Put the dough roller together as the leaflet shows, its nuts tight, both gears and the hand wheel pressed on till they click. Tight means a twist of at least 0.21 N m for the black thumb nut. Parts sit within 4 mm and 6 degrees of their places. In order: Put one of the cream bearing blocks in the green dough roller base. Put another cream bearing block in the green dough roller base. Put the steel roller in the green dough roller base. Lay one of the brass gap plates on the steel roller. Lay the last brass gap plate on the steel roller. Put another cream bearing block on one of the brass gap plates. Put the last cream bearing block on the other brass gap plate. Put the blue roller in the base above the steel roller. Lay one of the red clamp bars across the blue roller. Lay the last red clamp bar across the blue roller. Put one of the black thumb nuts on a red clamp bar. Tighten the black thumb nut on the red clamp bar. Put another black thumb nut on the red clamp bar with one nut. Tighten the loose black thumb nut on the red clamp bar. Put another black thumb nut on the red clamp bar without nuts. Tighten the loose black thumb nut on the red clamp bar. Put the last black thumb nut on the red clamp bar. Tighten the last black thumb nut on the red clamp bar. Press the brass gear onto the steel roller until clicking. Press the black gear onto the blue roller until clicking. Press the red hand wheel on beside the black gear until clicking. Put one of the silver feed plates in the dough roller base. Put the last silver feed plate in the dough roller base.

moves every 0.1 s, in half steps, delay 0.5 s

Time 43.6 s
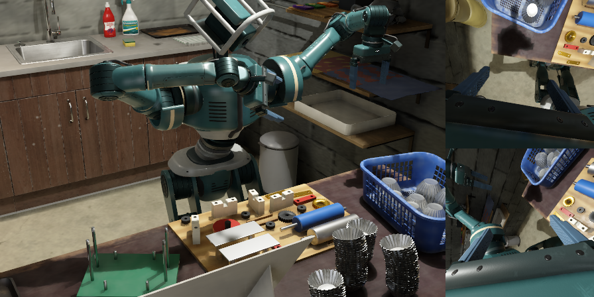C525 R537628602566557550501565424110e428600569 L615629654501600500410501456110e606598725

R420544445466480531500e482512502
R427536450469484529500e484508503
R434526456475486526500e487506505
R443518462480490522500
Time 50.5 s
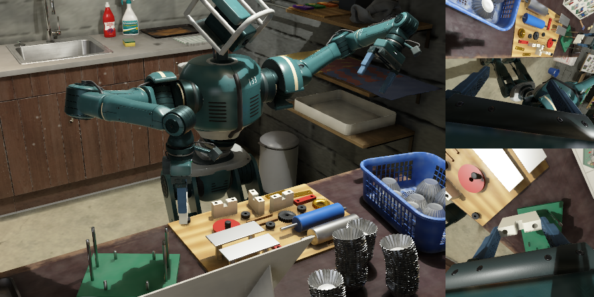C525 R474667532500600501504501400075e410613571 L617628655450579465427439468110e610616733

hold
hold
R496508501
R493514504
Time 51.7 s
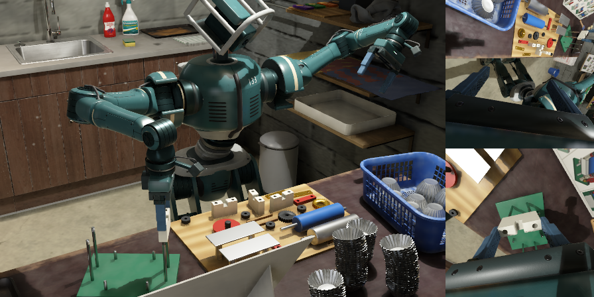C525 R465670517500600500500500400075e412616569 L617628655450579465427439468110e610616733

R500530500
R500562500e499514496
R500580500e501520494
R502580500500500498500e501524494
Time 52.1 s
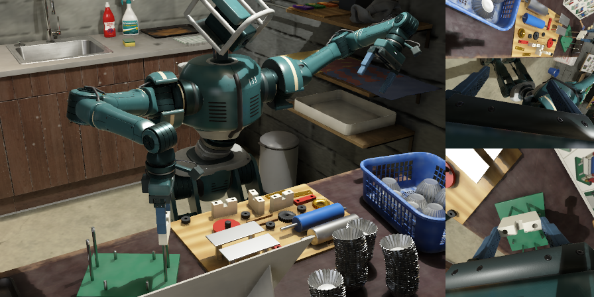C525 R465671517500600500500500400075e412616569 L617628655450579465427439468110e610616733

R500580500e501526494
R500572498
R500554500
R500536500
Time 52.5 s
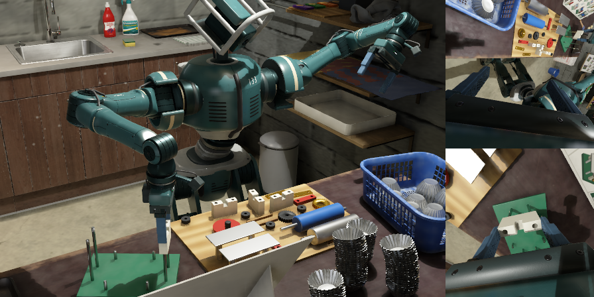C525 R465680517499600500500500400075e412618569 L617628655450579465427439468110e610616733

R500518500
hold
hold
R500500500500500500514
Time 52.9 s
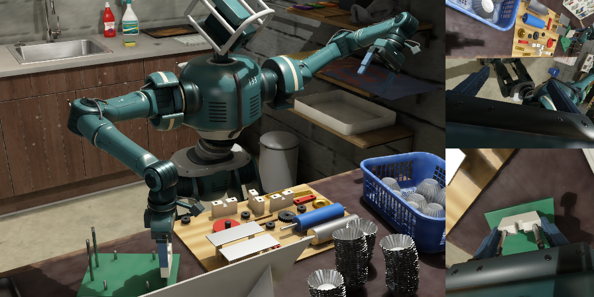C525 R465696517500600501500501400075e412623567 L617628655450579465427439468110e610616733

hold
hold
hold
R500488500
R500462500
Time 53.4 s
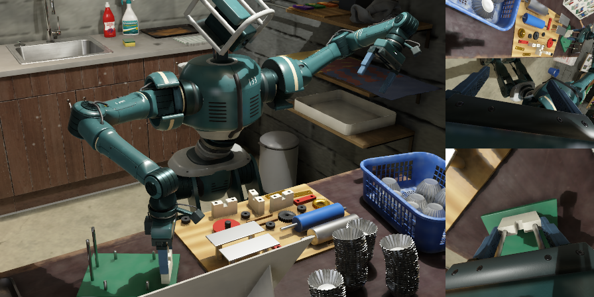C525 R465699517500600500500500400075e413625566 L617628655450579465427439468110e610616733

R500444500
R500438500
R500434500
R500426502
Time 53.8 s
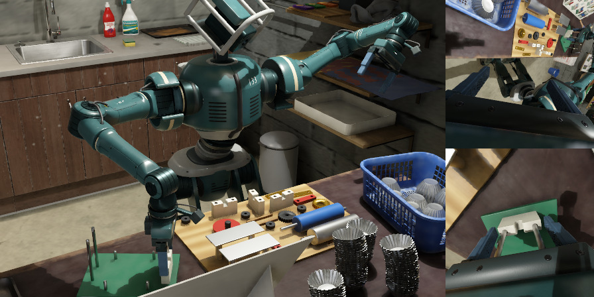C525 R465699517500600500500500400089e413625567 L617628655450579465427439468110e610616733

R504412509e502464508
R510394518
R520396539500508500500
R534412567502520500500
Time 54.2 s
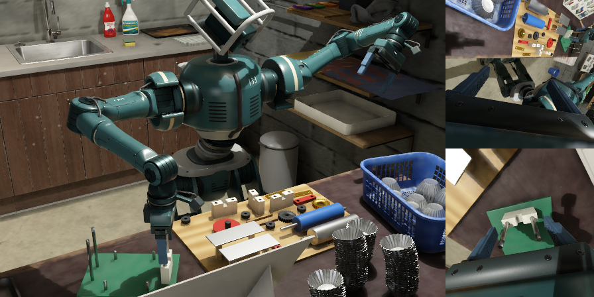C525 R465689517500600500500500400089e412622568 L617628655450579465427439468110e610616733

R542450587502532502500
R549490602500540502500
R552524604500546500500e495490507
R552546604502552500500e502492502
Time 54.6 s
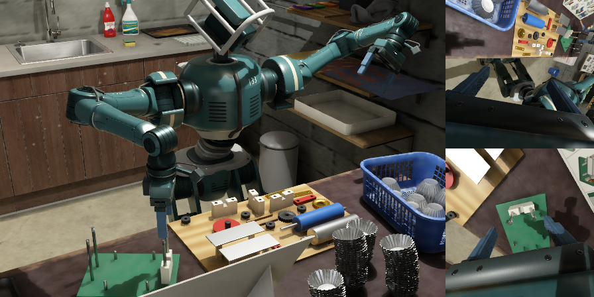C525 R466670519500600500500500400089e411615570 L617628655450579465427439468110e610616733

R551558600502554500500e509492496
R550566598502554500500
R548566598502554500500
R548566598502552498500
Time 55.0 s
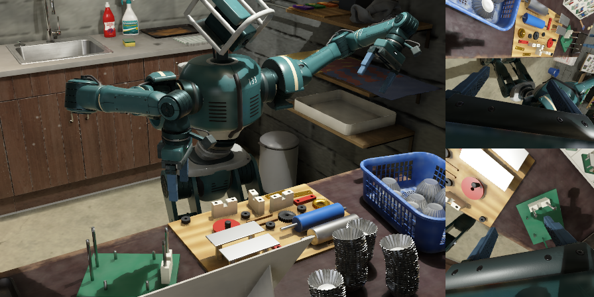C525 R475659536500600500479500402089e410611572 L617628655450579465427439468110e610616733

R548566596500550498500
R548568598500550500500e580482474
R545560591502542500500e587484476
R541552580502534498500
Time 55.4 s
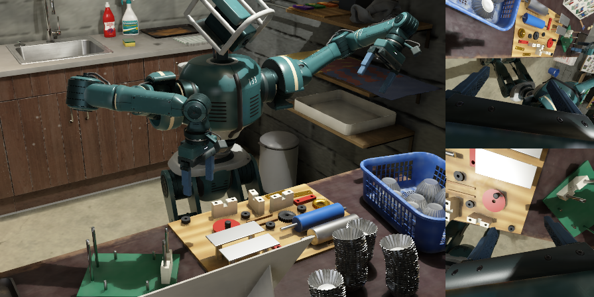C525 R485669558500600499443499418089e412609572 L617628655450579465427439468110e610616733

R527536554502522498500
R511518526
hold
hold
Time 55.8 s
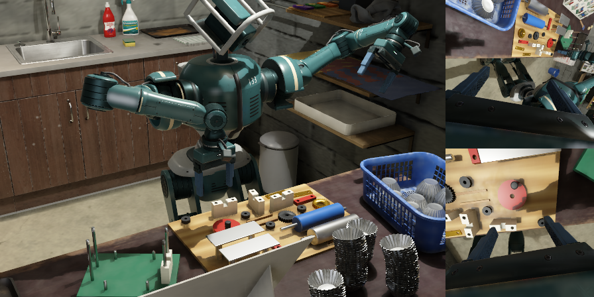C525 R497685581499600499415499448089e430605565 L617628655450579465427439467110e610616733

hold
hold
hold
R502500498
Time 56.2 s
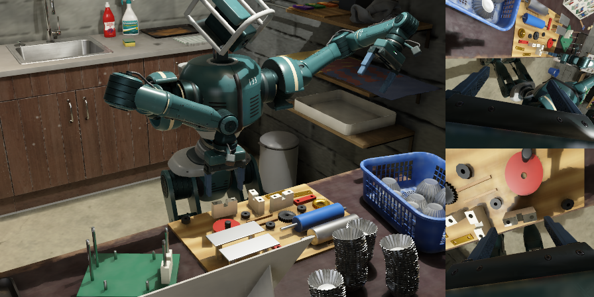C525 R501691591500600500409500460089e438605564 L617628655450579465427439467110e610616733

hold
R502500500
hold
hold
R498528502
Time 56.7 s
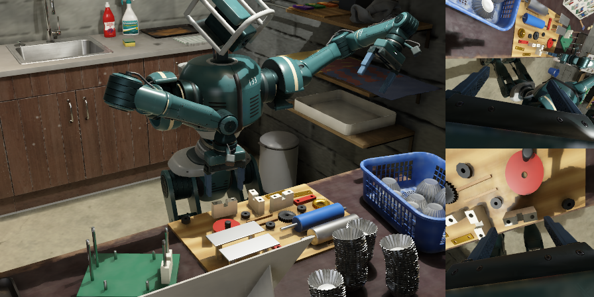C525 R501691591500600500409500459089e438605564 L617628655450579465427439468110e610616733

R496552503
R496552501
R500536500
R500518500
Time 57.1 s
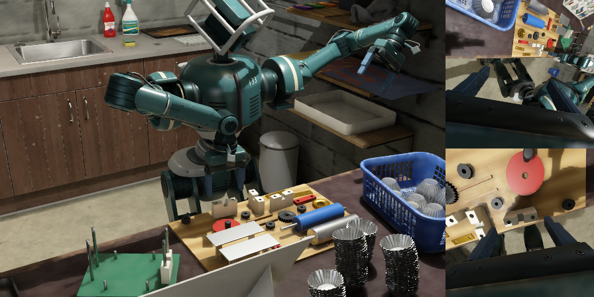C525 R501691590500600500409500459089e438605563 L617628655450579465427439468110e610616733

hold
hold
hold
R500500500500500500460
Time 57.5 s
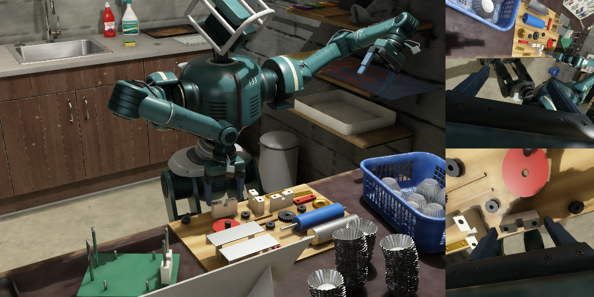C525 R501700591500600501409500459089e441609561 L617628655450579465427439467110e610616733

R500500500500500500460
R500500500500500500460
R500500500500500500460
R500500500500500500490
R500500500500500500490
R500492500500500500490
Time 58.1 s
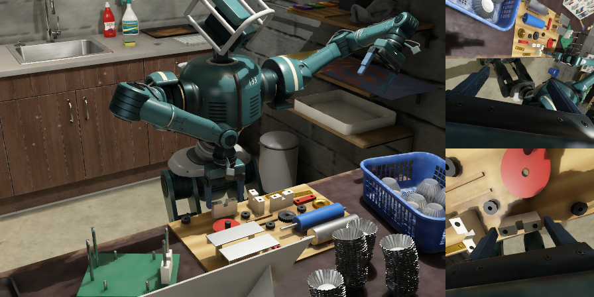C525 R501701591500600500409501459088e442611561 L617628655450579465427439468110e610616733

R500476500
R500458500e488472513
R500444502
R500440502
R500444500
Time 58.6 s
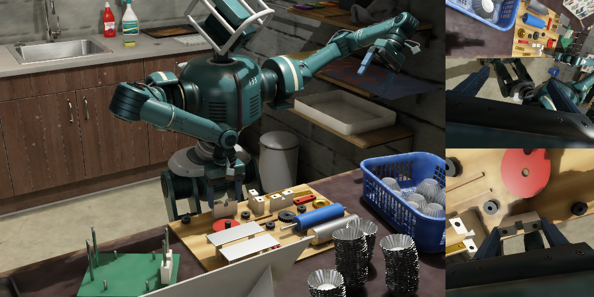C525 R501701591501600500409501459075e442611561 L617628655450579465427439468110e610616733

R500460500
hold
R500498500
hold
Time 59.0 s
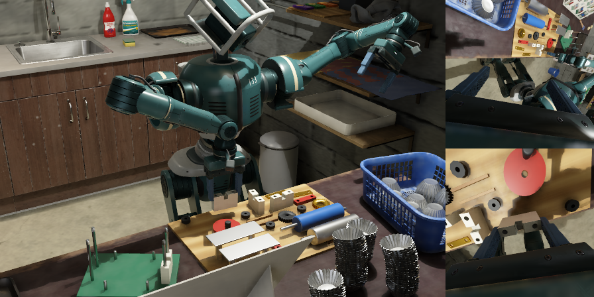C525 R501692591501600500409501459075e438604564 L617628655450579465428439468110e610616733

hold
R475492477500492500500
R445484450500482500500
R421478430500474500500
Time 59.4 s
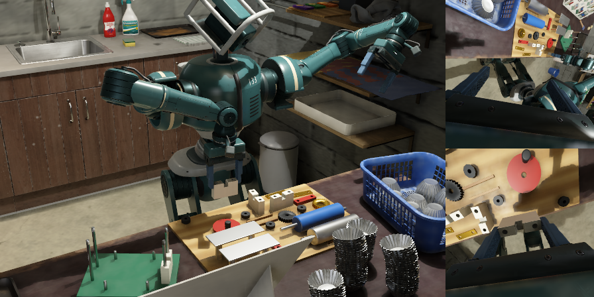C525 R501685591500600500409500459075e436602565 L617628655450579465427439468110e610616733

R410474420500466500500e376538543
R407472415500462500500e386542552
R405472415498460502500
R403474413498456502500
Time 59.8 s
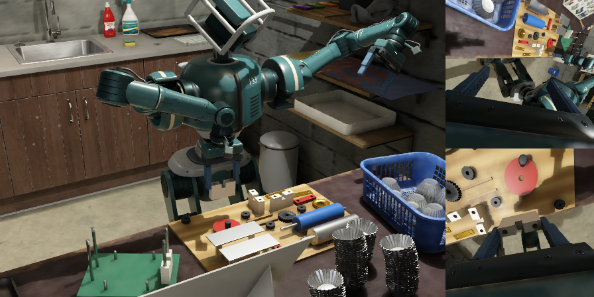C525 R496683586501600500411501454075e427605566 L618628655450579465428439468110e610616733

R405474413498454500500
R405472411500454500500
R405472413498454502500
R405472413498456502500
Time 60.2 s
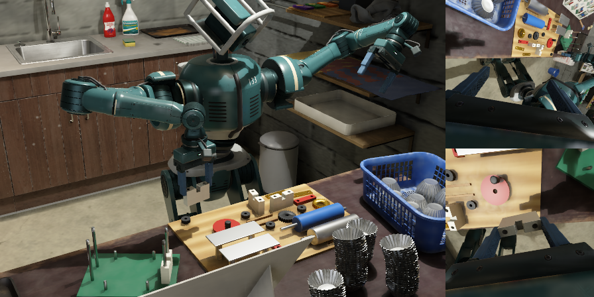C525 R479679570501600501424501435075e407612574 L617628655450579465428439468110e610616733

R405472413498456500500
R407474413498458500500e495500507
R407476413498460502500e502490500
R409478414498464502500e509486492
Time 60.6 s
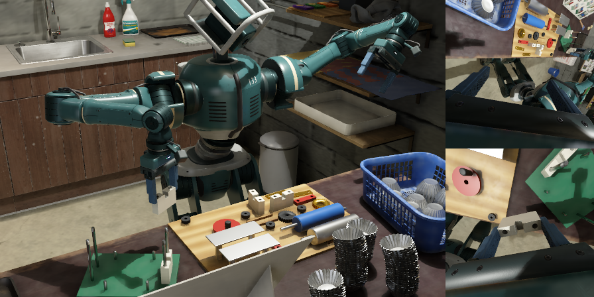C525 R456672550501600501454501411075e390624585 L617628655450579465428439468110e610616733

R415486421498468500500
R435498440498478500500
R457510458498488502500
R479510478
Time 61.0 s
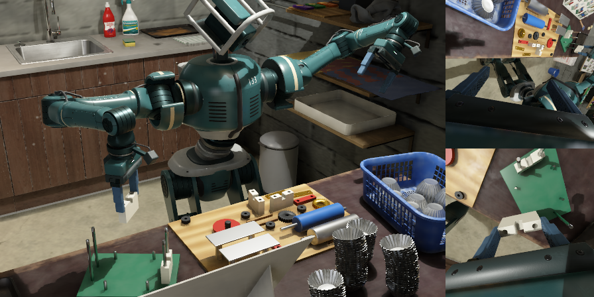C525 R439668534501600501480501402075e388626588 L617628655450579465427439468110e610616733

hold
hold
hold
R500504500
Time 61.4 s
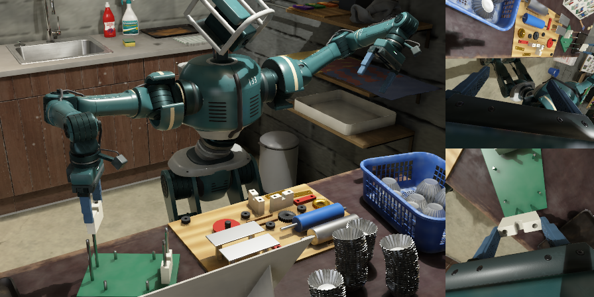C525 R422667519501600501499501400075e390624586 L617628655450579465427439468110e610616733

R498508498
R498512498
R500510500
R500510500
R500510500
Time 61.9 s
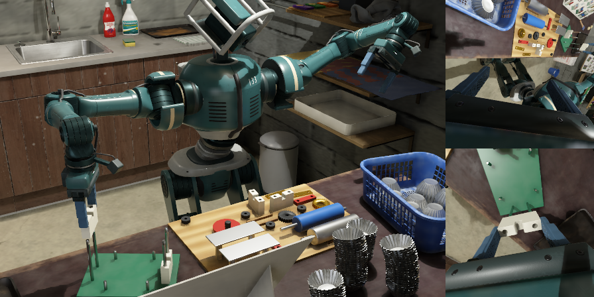C525 R421667517500600501500501400075e391624585 L617628655450579465427439468110e610616733

hold
hold
hold
R502532500
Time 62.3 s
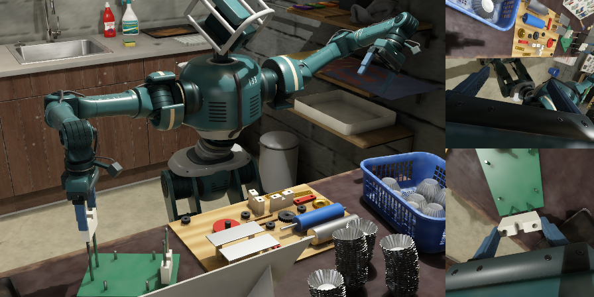C525 R421670517500600501500501400075e391625585 L617628655450579465427439468110e610616733

R502564500
R500582502500500500490
R500584500500500500490
R500578500500500500490
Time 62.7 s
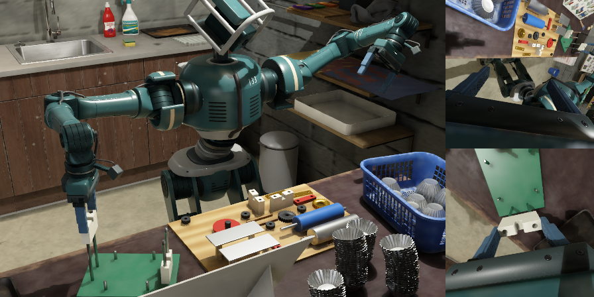C525 R421671517500600501500501400075e391625585 L617628655450579465427439468110e610616733

R500572500500500500490
R500556500
R500536500
R500516500
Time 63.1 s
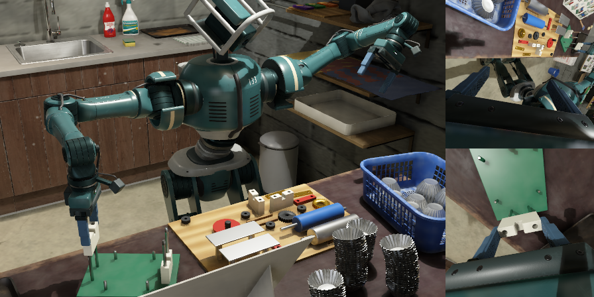C525 R421682517500600501500501400075e390628585 L617628655450579465427439468110e610616733

hold
hold
hold
hold
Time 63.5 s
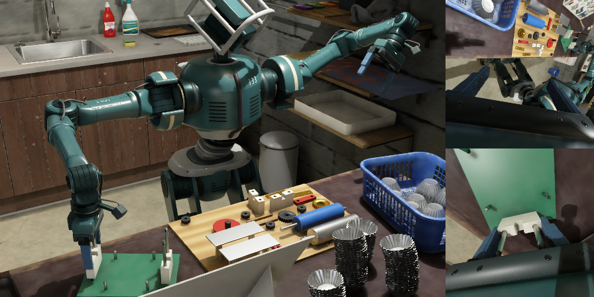C525 R421698518500600501500501400075e390630584 L617628655450579465427439467110e610616733

hold
R500498500
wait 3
R500500500500500500514
R500500500500500500510
hold
hold
R500486500
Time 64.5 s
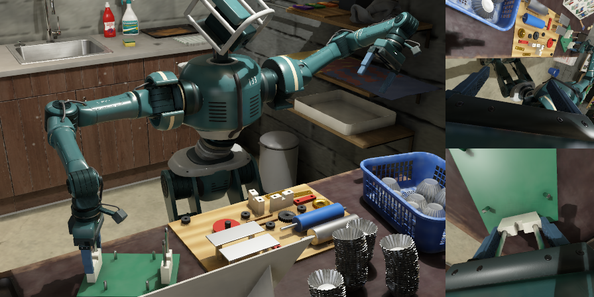C525 R421700518500600501500501400075e391631584 L617628655450579465427439468110e610616733

R500462500
R500444500
R500438500
R500434502500500500500
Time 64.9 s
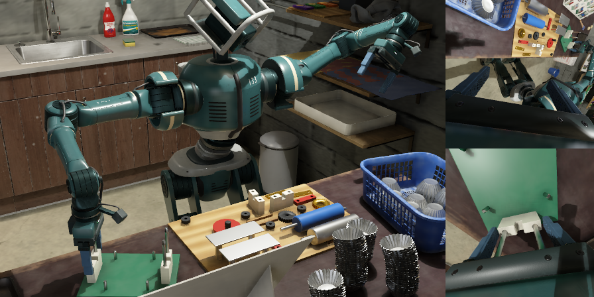C525 R421699518500600501500501400085e391631584 L617628655450579465427439468110e610616733

R502428502
R509412502
R520394506
R539388512500498500500
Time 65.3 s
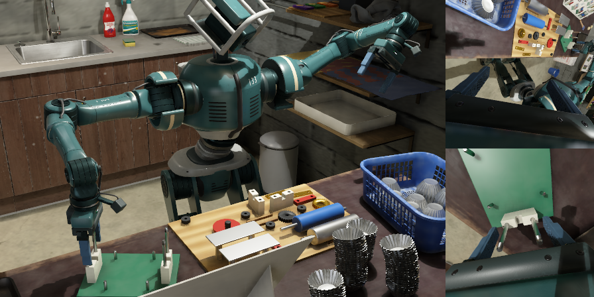C525 R421691518500600501500501400085e390630585 L617628655450579465427439468110e610616733

R561400518500496500500
R584424524498492500500
R606452530498490498500
R615482534498490498500
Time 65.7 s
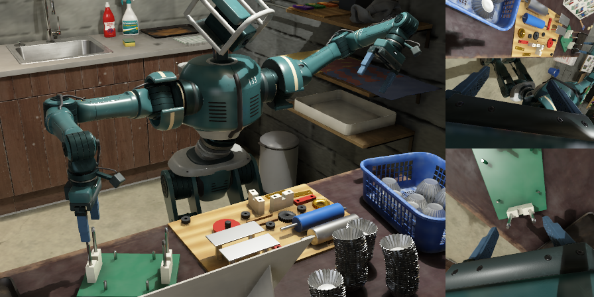C525 R422673518500600501500501400085e390628585 L617628655450579465427439468110e610616733

R619506535498490498500e534476475
R619522533498490498500e538476474
R619532533498488498500e543480471
R617538534500488498500e551484467
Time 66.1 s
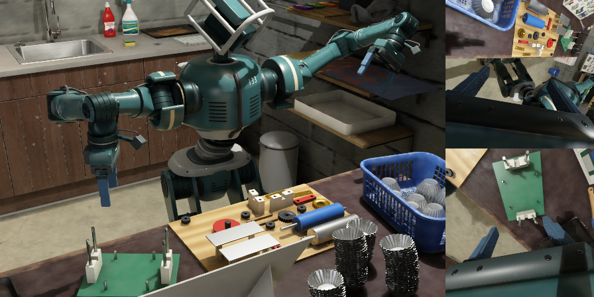C525 R440653523501600499505499400085e396620581 L617628655450579465427439468110e610616733

R617538534497488496500e558484466
R617538534497488496500
R617538534498486498500
R617538534496486499500
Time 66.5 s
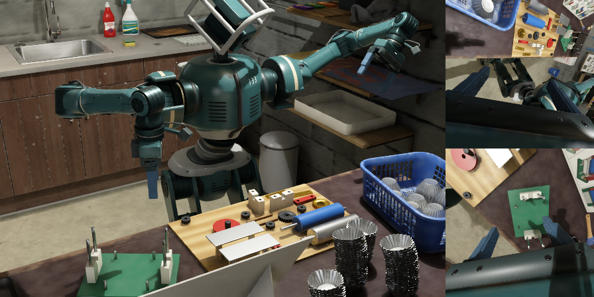C525 R462656530501600497512497401085e402616576 L617628655450579465427439468110e610616733

R617536534495486497500
R617536534497488496500e595492475
R617536532498488498500
R617536532496488499500
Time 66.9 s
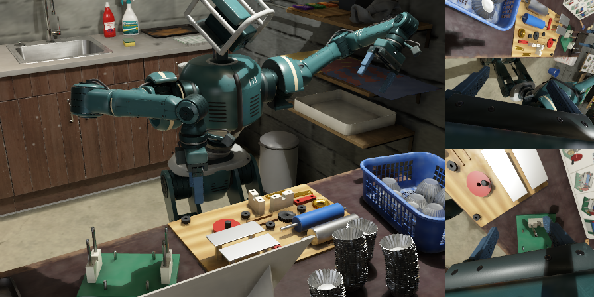C525 R487663537502600495521495402085e414612569 L617628655450579465427439468110e610616733

R617538532495488497500
R617538532495488497500
R617536532496488499500
R617536532496488499500e613518516
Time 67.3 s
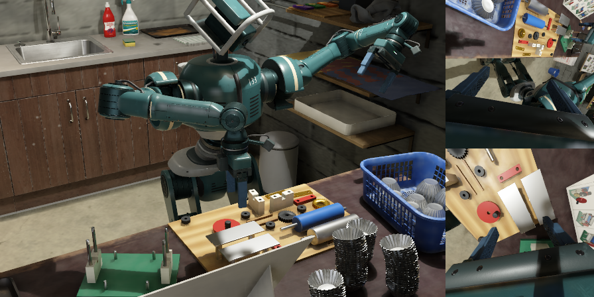C525 R512671545504600494530493405085e434611562 L617628655450579465427439467110e610616733

R617538532495488497500e613522524
R614540530496488499500e609530533
R614542530496490499500
R606544528496492499500
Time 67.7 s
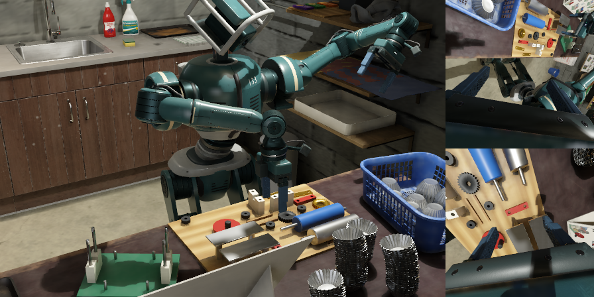C525 R540680553505599491540490409085e463614560 L617628655450579465427439467110e610616733

R584544522498494498500
R554534514498496498500
R525516503
hold
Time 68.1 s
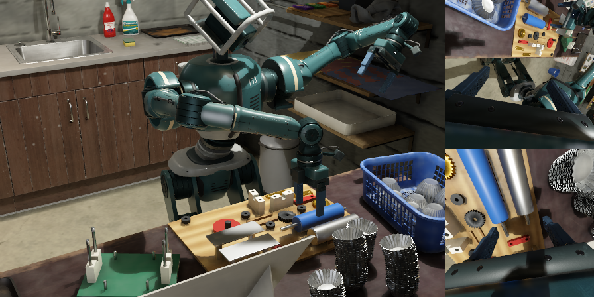C525 R561688559505599490546488412085e482618565 L617628655450579465427439467110e610616733

hold
hold
hold
hold
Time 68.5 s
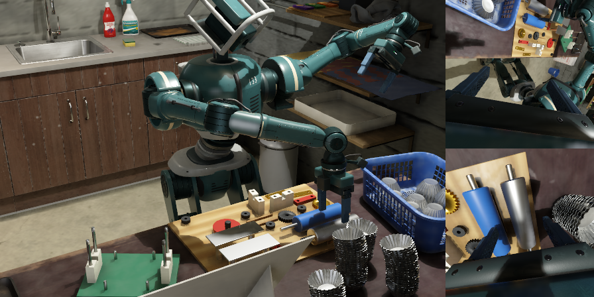C525 R577696564506599489550487414085e500627574 L617628655450579465427439467110e610616733

R500502498
hold
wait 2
R500500500500500500473
hold
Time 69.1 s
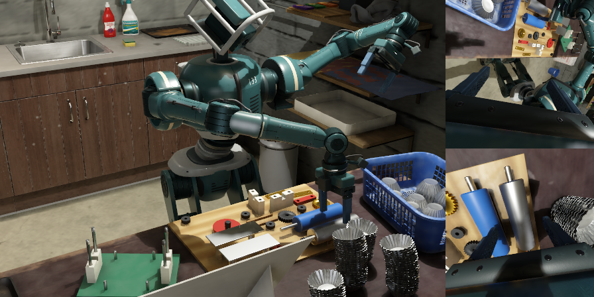C525 R577696563506599488550487414085e500627575 L617628655450579465427439468110e610616733

hold
hold
hold
hold
R502516498
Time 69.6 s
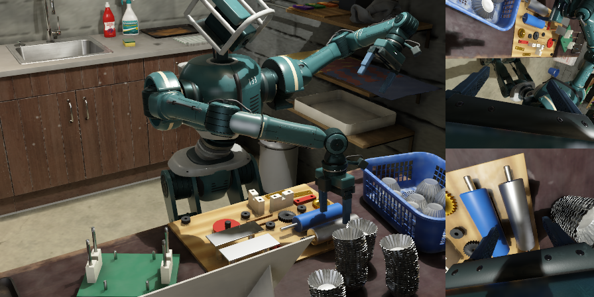C525 R577696563506599488550487414079e500627575 L617628655450579465427439468110e610616733

R503544493
R502556491
R503546493
R504528497
